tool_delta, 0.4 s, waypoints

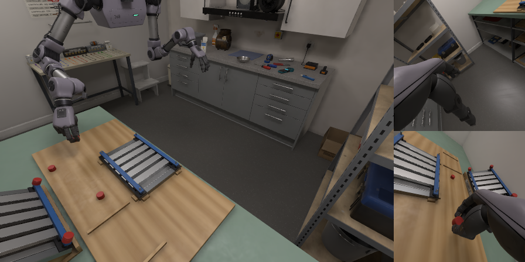R -523 532 660, 0 100 -1, 31 -1 -95, 18, tips 15 30 124, 22 63 125, 5 64 125, -12 43 56, -28 40 51. L 12 421 1278, 0 100 0, -75 0 66, 96, tips 15 12 123, 26 -105 124, 5 -106 125, -16 -106 122, -40 -102 103. Base. Camera 634, 1 60 80, 100 -2 0

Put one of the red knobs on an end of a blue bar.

R601499500500501449485t502514496i499493498m500494498r500500500l500500500 L500500500 B500500500
